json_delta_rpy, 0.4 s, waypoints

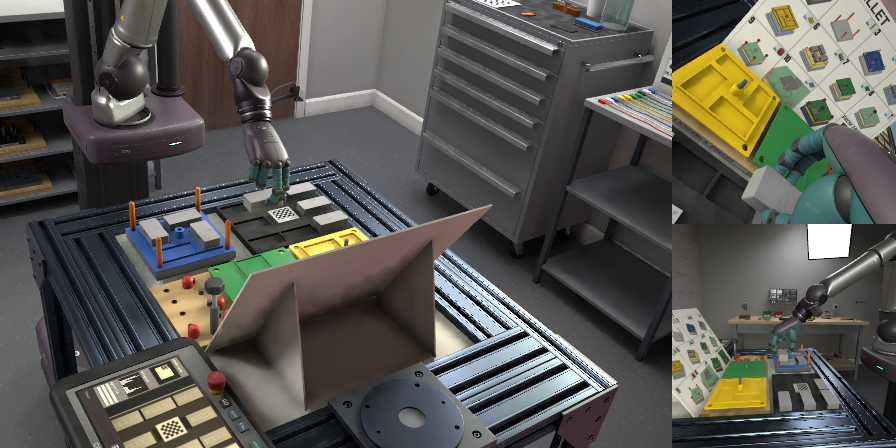R 574 115 964, 0 -12 -99, 100 2 0, 28, tips 16 24 124, 23 68 126, 6 67 126, -10 42 56, -22 42 51. Base. Camera 1597 -443 1643, -69 49 -53, 53 84 9

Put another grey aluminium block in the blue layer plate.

{"arm": {"position": {"x": -10.3, "y": -167.1, "z": -12.8}, "rotation": {"roll": -0.4, "pitch": -0.6, "yaw": 0.5}, "grip": 0.14, "thumb": {"thumb_x": 2.1, "thumb_y": 26.9, "thumb_z": -8.7}, "index": {"index_x": -1.6, "index_y": -14.8, "index_z": -4.2}, "middle": {"middle_x": -0.5, "middle_y": -14.5, "middle_z": -5.5}, "ring": {"ring_x": -0.5, "ring_y": -0.4, "ring_z": 0.6}, "little": {"little_x": 0.7, "little_y": -0.8, "little_z": 0.6}}, "base": {"forward": 0.0, "left": 0.1, "turn_left": 0.0}}
